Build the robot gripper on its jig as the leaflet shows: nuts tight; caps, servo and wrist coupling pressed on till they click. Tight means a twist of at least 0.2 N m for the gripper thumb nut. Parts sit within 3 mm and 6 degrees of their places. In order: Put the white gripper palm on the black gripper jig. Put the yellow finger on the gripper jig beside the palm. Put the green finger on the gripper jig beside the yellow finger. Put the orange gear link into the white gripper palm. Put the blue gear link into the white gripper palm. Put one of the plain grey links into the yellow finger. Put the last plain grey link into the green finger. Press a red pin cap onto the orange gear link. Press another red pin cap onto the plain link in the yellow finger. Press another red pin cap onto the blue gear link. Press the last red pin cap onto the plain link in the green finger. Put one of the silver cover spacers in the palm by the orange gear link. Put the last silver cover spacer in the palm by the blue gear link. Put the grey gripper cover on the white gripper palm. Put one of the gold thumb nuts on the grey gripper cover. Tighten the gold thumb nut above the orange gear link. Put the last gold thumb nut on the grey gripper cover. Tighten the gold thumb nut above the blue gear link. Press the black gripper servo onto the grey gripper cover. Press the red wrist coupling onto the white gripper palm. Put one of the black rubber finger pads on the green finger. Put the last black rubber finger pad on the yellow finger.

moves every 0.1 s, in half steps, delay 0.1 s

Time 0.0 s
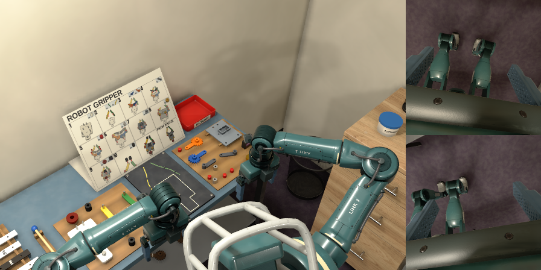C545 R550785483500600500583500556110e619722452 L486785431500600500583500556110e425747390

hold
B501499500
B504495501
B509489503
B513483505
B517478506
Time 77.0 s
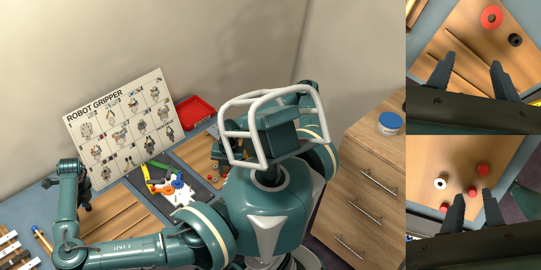C545 R534836542500600500598500482027e601766573 L415818483500600500530500595052e429763409

R497518503
R499522501
R500520500
R500512500
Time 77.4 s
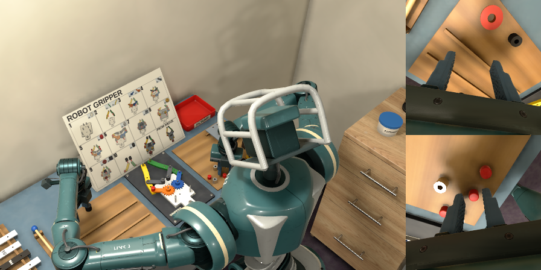C545 R533839543500600500598500482027e600767573 L415818483500600500530500595052e429763409

hold
hold
R500500500500500500481
hold
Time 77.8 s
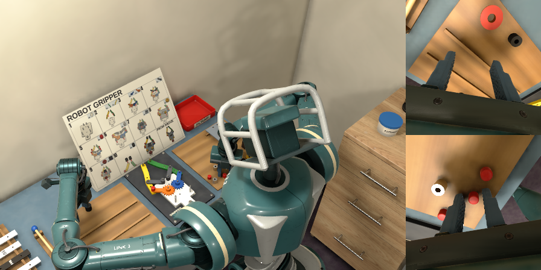C545 R533840543500600500598500482027e600768573 L415818483500600500530500595052e429763409

hold
hold
hold
hold
R501480499
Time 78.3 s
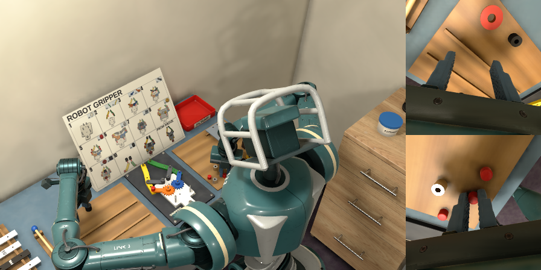C545 R533840543500600500598500482014e600768573 L415818483500600500530500595052e429763409

R496458498
R470442498
R439442494
R410460489
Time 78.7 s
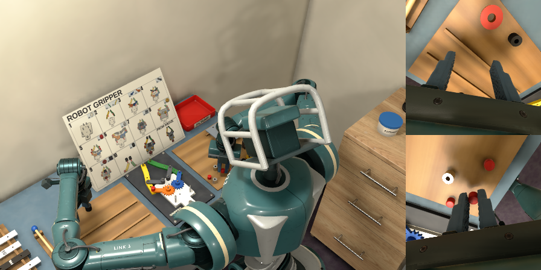C545 R530831542500600500598500482014e598765574 L415818483500600500530500595052e429763409

R394484484e393492497
R390498482e390498488
R390502482e392504478
R389502481e396508471
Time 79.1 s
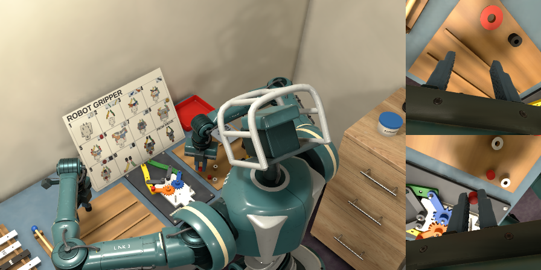C545 R508828539501600500598499482014e577763573 L415818483500600500530500595052e429763409

R387502482e402502466
R387500485e402502457
R387498485
R389502487
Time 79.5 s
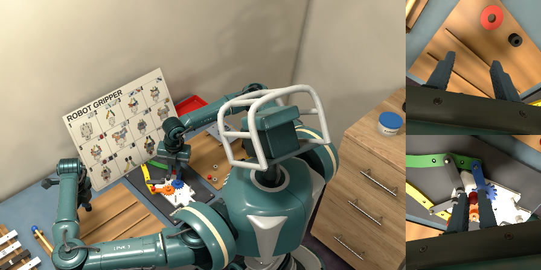C545 R484828535501600500598499482014e555764565 L415818483500600500530500595052e429764409

R398510488
R424520489
R454526491
R479518498
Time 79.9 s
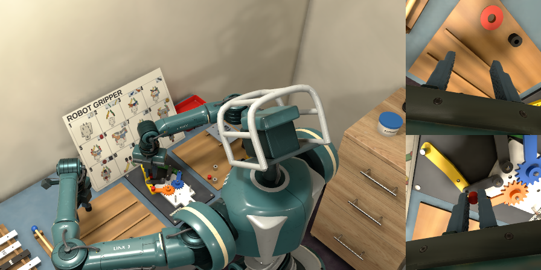C545 R466830532501600500598499482014e538766553 L415818483500600500530500595052e429764409

R493508501
hold
hold
R499504501
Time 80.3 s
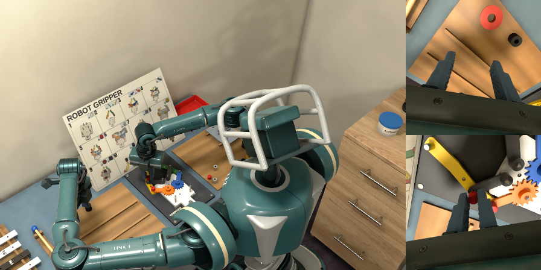C545 R464832532500600500598500482014e536767550 L415818483500600500530500595052e429764409

R499510501
R500514500
R500514500
R500508500
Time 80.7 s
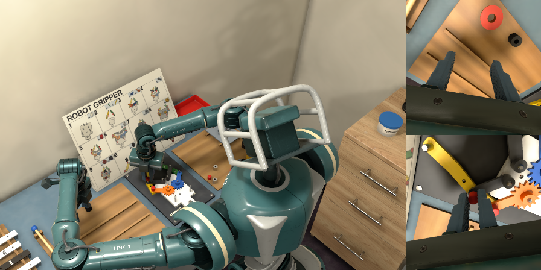C545 R464834532500600500598500482014e536768550 L415818483500600500530500595052e429764409

hold
hold
R500508500
R500516500
R500516500
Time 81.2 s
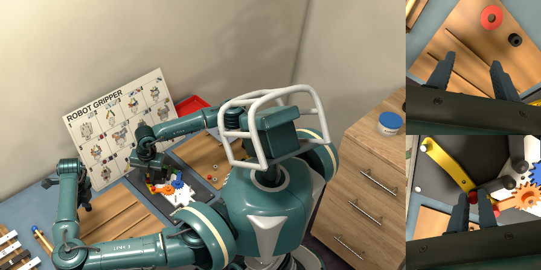C545 R464835532500600500598500482014e536769550 L415818483500600500530500595052e429764409

R503518500
hold
R501516501
R501508501
